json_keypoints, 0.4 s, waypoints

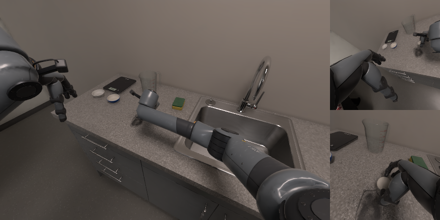R 765 -120 34, 28 34 -90, 67 -74 -7, 23, tips 18 19 108, 26 73 109, 6 44 66, -13 42 59. L 547 154 301, 0 0 -100, -100 0 0, 96, tips 17 13 122, 29 -106 123, 6 -107 125, -18 -107 121. Camera 129 -26 561, 73 -24 -64, -31 -95 0
{"right": {"points": [731.5, -160.3, 142.2, 750.6, -103.8, 35.9, 779.5, -135.6, 32.9], "thumb": [17.9, 18.9, 107.7], "index": [26.3, 72.5, 108.5], "middle": [5.6, 44.3, 65.9], "ring": [-13.5, 42.2, 58.8]}, "left": {"points": [547.3, 153.6, 420.8, 489.4, 153.6, 300.7, 605.4, 153.7, 300.9], "thumb": [16.8, 12.6, 122.0], "index": [29.1, -106.0, 123.5], "middle": [5.6, -106.9, 124.6], "ring": [-18.0, -107.0, 121.0]}}

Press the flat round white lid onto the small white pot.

{"right": {"points": [732.9, -160.9, 140.8, 756.3, -109.5, 34.0, 775.1, -130.2, 31.8], "thumb": [18.6, 25.0, 106.6], "index": [25.3, 64.5, 106.5], "middle": [5.6, 45.3, 63.9], "ring": [-13.5, 42.2, 56.8]}, "left": {"points": [549.7, 153.2, 419.9, 491.7, 153.1, 299.9, 607.7, 153.2, 299.9]}}
